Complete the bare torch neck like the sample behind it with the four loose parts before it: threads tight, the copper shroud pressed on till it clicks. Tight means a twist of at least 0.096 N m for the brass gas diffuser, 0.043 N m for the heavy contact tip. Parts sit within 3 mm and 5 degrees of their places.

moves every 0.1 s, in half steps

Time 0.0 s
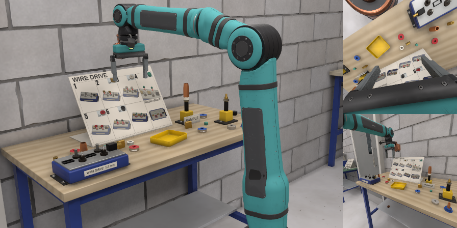C514 R461558620500600500410500457110

R502498500500500500460
R502508500500506500460
R500524500500516500460
R498550502500532500462
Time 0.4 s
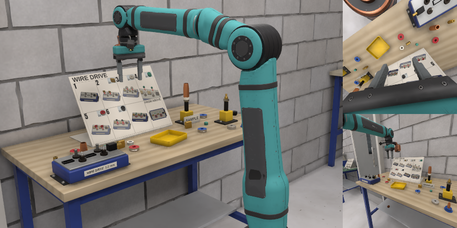C514 R461560621500600500408500461054

R495576505500550500500
R493600507500564500500
R491618507500576500500
R491630507500582500500
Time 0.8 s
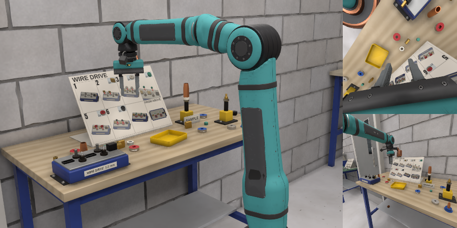C514 R459576622500600500400500494044

R491634509502586500500
R491634509502586500500
R491630509502582500500
R493618507500570502500
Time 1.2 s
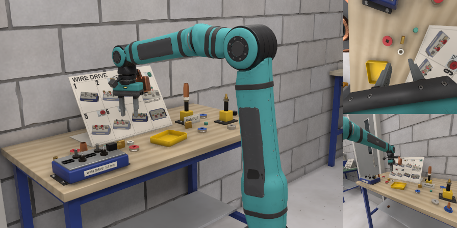C514 R458597624501600500408500539044

R495602505500554502500
R498580502500534502500
R500560500500518500500
R502540500
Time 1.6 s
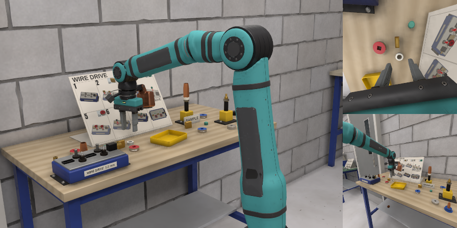C514 R457610624500600500417500556044

R502524500
R502512500
hold
hold
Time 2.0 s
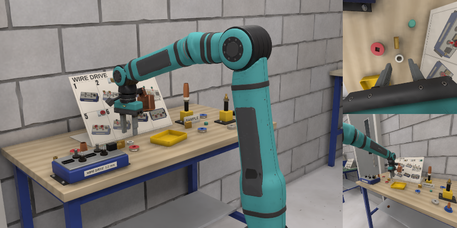C514 R457613624500600500418500557044

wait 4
R504496497
hold
hold
hold
R502500498
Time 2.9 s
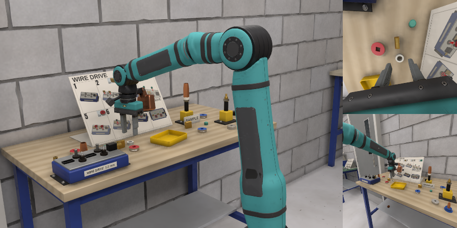C514 R457613624500600500418500557044

R502512498
R502528498
R502544498
R502550498
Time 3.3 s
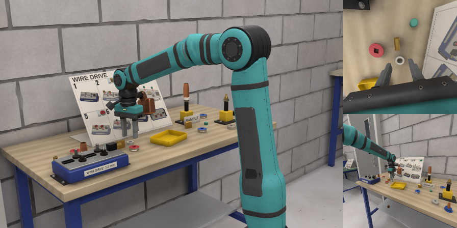C514 R457617624500600500418500557044

R502544498
R504532497
R502518500
hold
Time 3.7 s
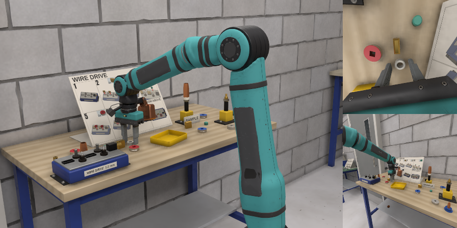C514 R457623624500600500418500557044

hold
hold
R502498498500500500473
hold
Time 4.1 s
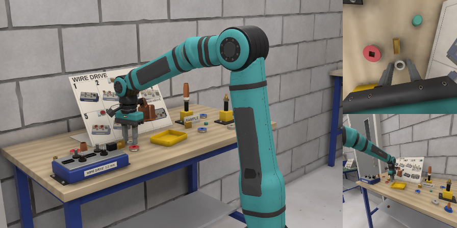C514 R457623624500600500418500557027

hold
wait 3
R502478500
R504454501
R513420506
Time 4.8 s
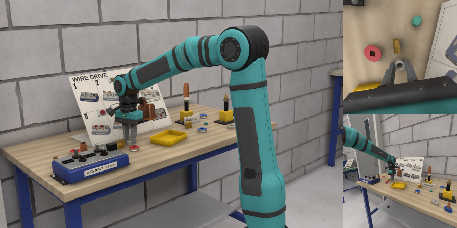C514 R457621624500600500418500557026

R529398516
R556396536
R585408554
R608432570
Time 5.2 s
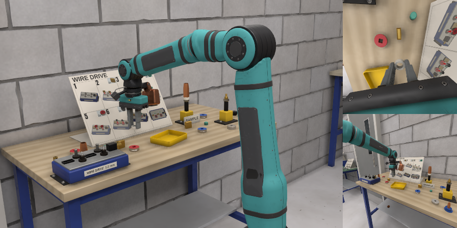C514 R464606628500600500418500557026

R621450578
R628460581
R630464583
R630466583
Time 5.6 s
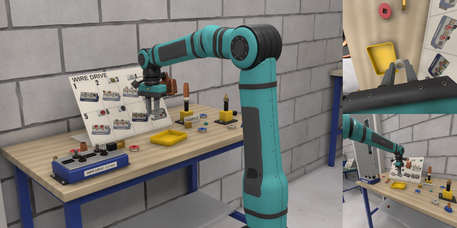C514 R482599640499600499418500557026

R631468585
R631468585
R631468585
R630468583
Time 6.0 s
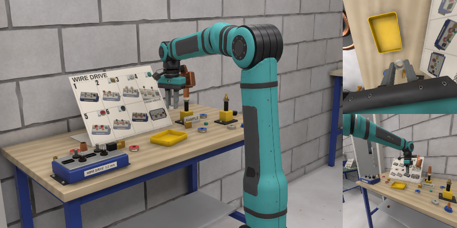C514 R502594654499600499418500557026

R630468583
R631468585
R631468585
R631468585
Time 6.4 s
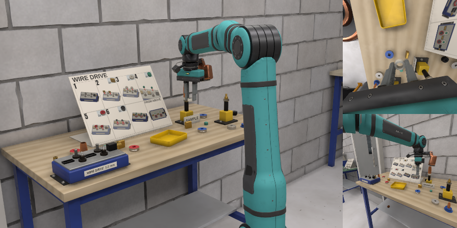C514 R523589667499600499418500557026

R629468585
R628468583
R628468583
R626468582
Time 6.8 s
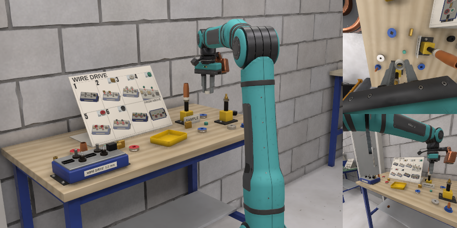C514 R542584680499600499418500557026

R619472577
R603482567
R583496552
R554514534
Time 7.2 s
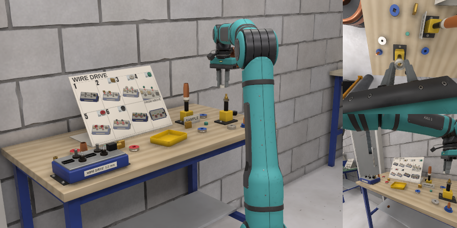C514 R560581692500600499418500557026

R529526518
R511528506
R504522501
R502512500
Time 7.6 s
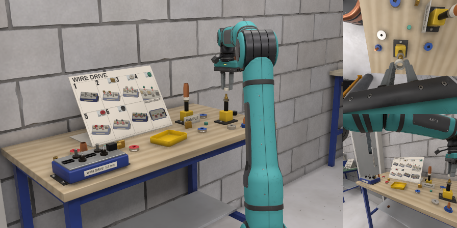C514 R563586694500600500418500557026

hold
hold
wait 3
R497498496
R495498495
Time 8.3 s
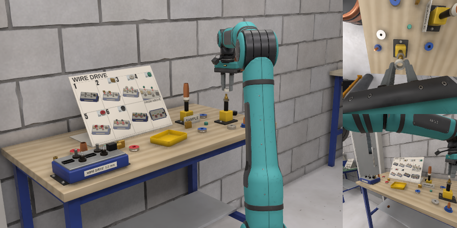C514 R564587695500600500418500557026

hold
hold
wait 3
R498500498
R496502499
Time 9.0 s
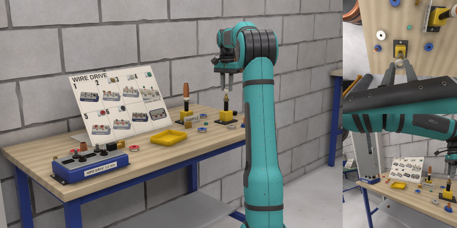C514 R563587694500600500418500557026

R496504499
R496506499
R497508496
R497510496
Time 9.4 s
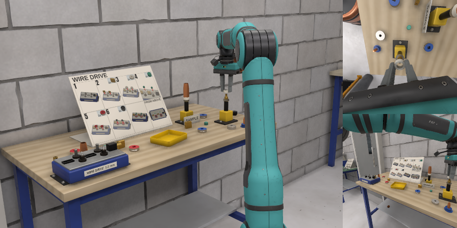C514 R563588694500600500418500557026

R499510496
R500510498
R500510498
R500510498
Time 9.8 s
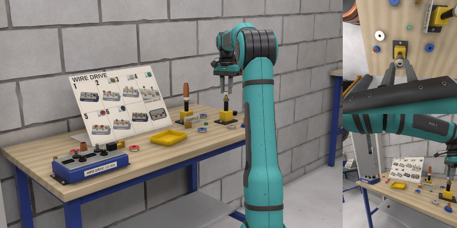C514 R563590694500600500418500557026

R498510498
R498510498
R500512498
R499512496
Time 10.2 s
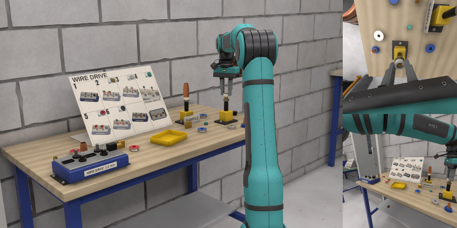C514 R563592694500600500418500557026

R499510496
R499510496
R500510498
R500510498
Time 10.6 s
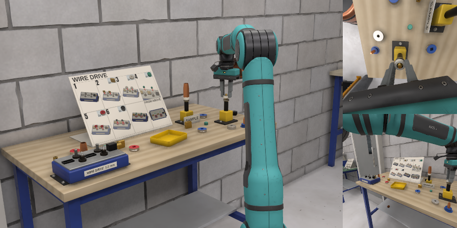C514 R563594694500600500418500557026

R500510498
R498508498
hold
hold
R500498498
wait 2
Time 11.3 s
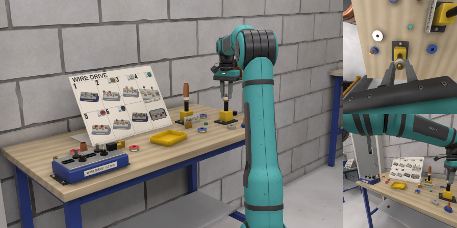C514 R563596694500600500418500557026

hold
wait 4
R500496498500500500513
hold
hold
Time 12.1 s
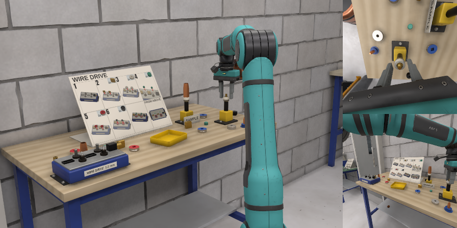C514 R563596694500600499418500557039

hold
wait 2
R497482496502496500500
R497466496502492500500
R491446491502488500500
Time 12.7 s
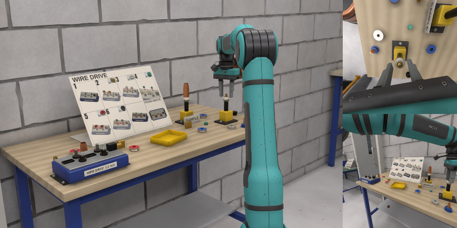C514 R563593694500600500416500555039

R481436483500486500500
R456448466500482500500
R429470446500480500500
R404490428500476500500
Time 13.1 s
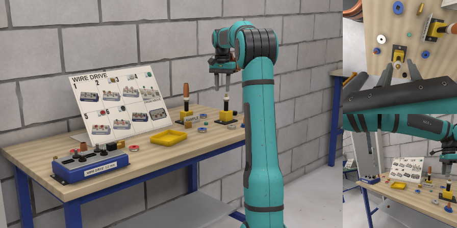C514 R556586689500600500412500547039

R388500416500474500500
R381504411500472500500
R376504408500472500500
R376504406500472502500
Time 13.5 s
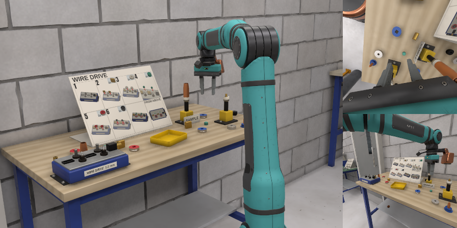C514 R537587676501600500406501533039

R376506406500470502500
R376506406500470502500
R376506408498470500500
R376506406498472500500
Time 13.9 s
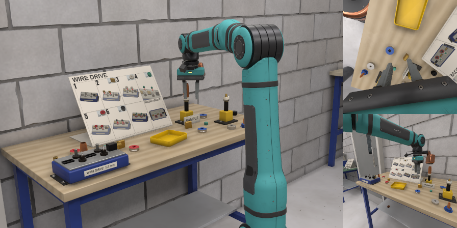C514 R518588662501600500402501517039

R376506408498472502500
R376506406500472502500
R376504408500472502500
R376506408500472502500
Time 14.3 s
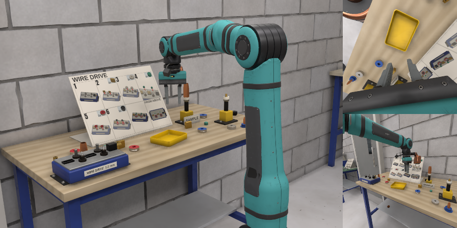C514 R499590648501600500400501502039

R376506408500472502500
R376506408498470502500
R376506406498470500500
R376506408498470500500
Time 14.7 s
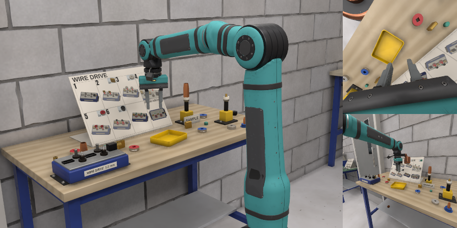C514 R479591633501600500401501486039

R376506408498472502500
R376506408500472502500
R376506408500472502500
R374506408500472502500
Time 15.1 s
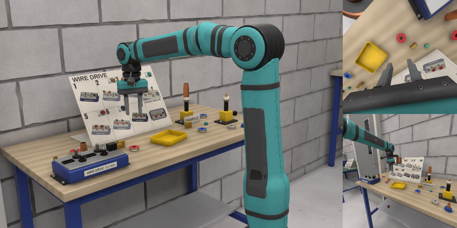C514 R460592619501600501404501471039

R376506408498472502500
R376506408498472502500
R376506408498470502500
R376506408498470500500
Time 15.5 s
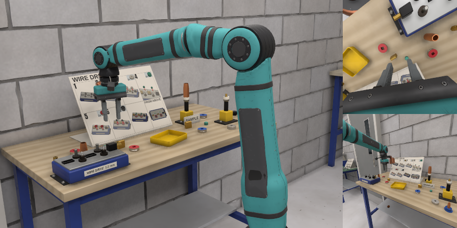C514 R441593605500600501410501456039

R376506408498470502500
R376506408498472502500
R377506410498472502500
R377504410500472502500
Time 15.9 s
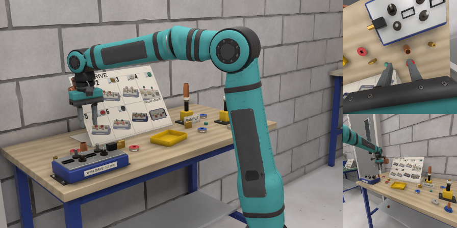C514 R421595591500600500418500443039

R377508410500472500500
R381520411500472500500
R390536418498474500500
R413558437498480502500
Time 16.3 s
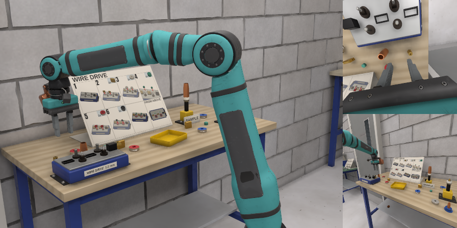C514 R403598577501600501428501431039

R441572457
R468572477
R486560488
R495542495
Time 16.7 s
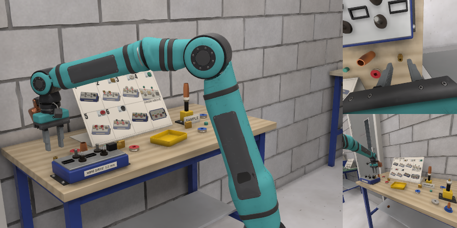C514 R397609573500600500430500428039

R500526498
R502512500
hold
hold
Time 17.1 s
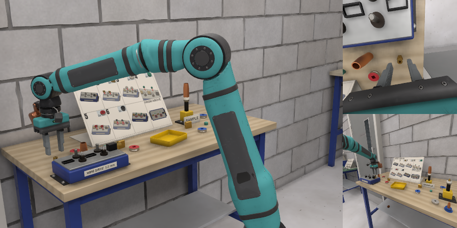C514 R397612573500600500430500429039

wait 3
R504498499
R506498501
hold
R504496501
hold
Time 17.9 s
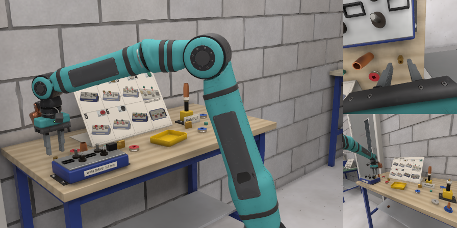C514 R397612573500600500430500429039

hold
R502514500500488500500
R500530498500474500500
R500548498500460500500
R500552498500456500500
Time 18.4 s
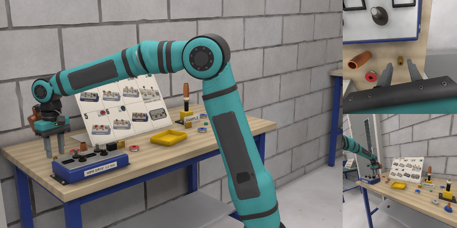C514 R397616573500600500438500422039

R500546500500462500500
R500534500500470500500
hold
hold
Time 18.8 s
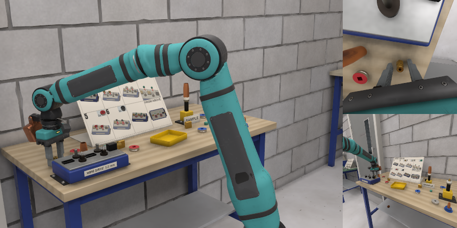C514 R397623573500600500453500412039

hold
hold
R502498500500500500462
hold
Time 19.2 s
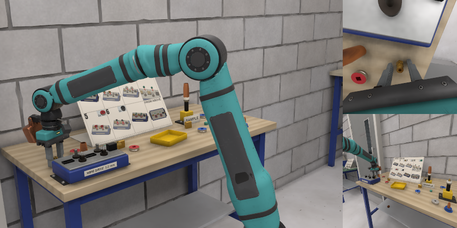C514 R397623573500600500454500411026

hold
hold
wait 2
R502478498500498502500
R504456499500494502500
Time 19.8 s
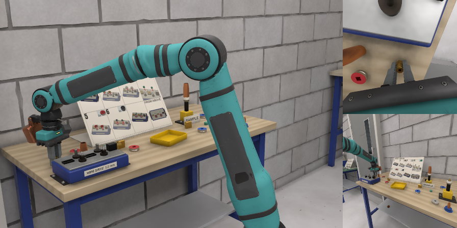C514 R397623574500600500454500411017

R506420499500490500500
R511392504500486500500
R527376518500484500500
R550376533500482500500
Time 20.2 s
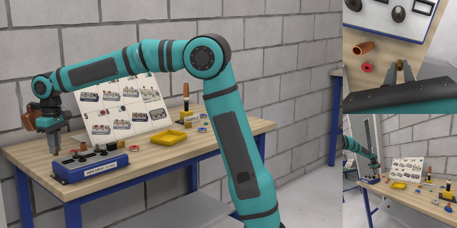C514 R398609574500600500460500408018

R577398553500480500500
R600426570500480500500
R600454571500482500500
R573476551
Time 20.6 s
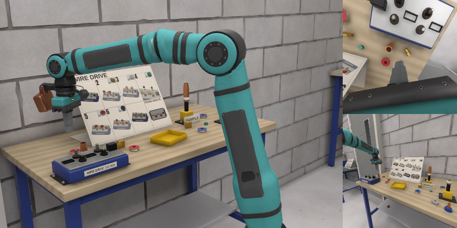C514 R411596584499600500470500405000

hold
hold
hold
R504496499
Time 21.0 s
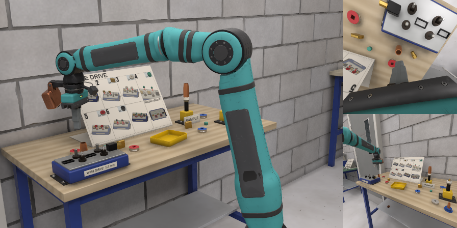C514 R415595587500600500473500404000

R499500496500498502532
R490508487500490510500
R476522475501480522500
R459538456502466538500
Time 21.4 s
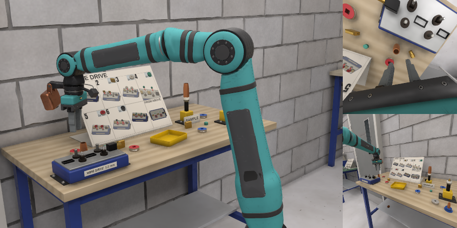C514 R413597585494600500478498402032

R447552444505458548500
R446562442506456550500
R454564450507464543500
R471558468505476530500
